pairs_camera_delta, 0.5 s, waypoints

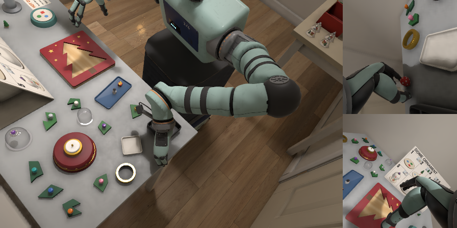R -240 -289 729, -20 48 85, -74 49 -45, 81, tips 13 -10 103, 18 89 104, 3 90 105. L -22 133 754, 15 52 84, 10 -85 51, 20, tips 13 -17 105, 13 -62 105, 5 -37 63. Base. Camera 725, 20 -49 -85

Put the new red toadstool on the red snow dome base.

L: position x=+0 y=+0 z=+0 grip=-12 thumb thumb_x=+0 thumb_y=-9 thumb_z=+0 index index_x=+0 index_y=+7 index_z=+0 middle middle_x=+0 middle_y=+0 middle_z=+0 | base forward=+0 left=+0 turn_left=+0.0
